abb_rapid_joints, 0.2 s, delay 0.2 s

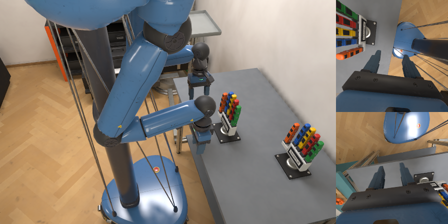R joints -4 -37 138 0 -101 4, 210 -205 990, 0 0 -100, 0 100 0, 43. L joints -34 -15 130 10 -107 128, 284 34 1022, 0 -21 -98, -100 -1 0, 60. Torso joints 839. Base. Camera -33 -733 1770, 15 68 -72, 98 -21 1
T_ROB_R: MoveAbsJ [-4.5,-36.9,137.6,0.1,-100.8,4.5], vmax, fine, tool0;
T_ROB_R: g_MoveTo 42.5;
T_ROB_L: MoveAbsJ [-33.7,-15.4,129.7,10.3,-107.1,127.7], vmax, fine, tool0;
T_ROB_L: g_MoveTo 60.4;
Set_torso [838.8];
Set_base [0.0,0.0,0.0];

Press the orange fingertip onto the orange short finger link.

Stop;
